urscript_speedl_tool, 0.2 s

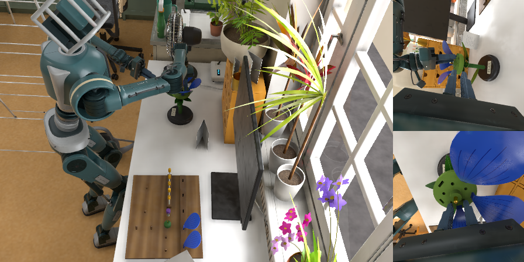R -6 1178 1438, 7 97 -25, 97 -1 25, 24. L -158 1165 1511, 84 24 -48, -21 97 12, 11. Base. Camera 2111, 4 71 70, 100 -6 0

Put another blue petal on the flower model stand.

speedl(in_tool([-0.006, -0.002, -0.079, 0.00, 0.00, 0.00]), a=5) # right
rq_move(199) # right
speedl(in_tool([0.000, 0.000, 0.000, 0.00, 0.00, 0.00]), a=5) # left
rq_move(229) # left
set_base([0.000, 0.000, 0.00])
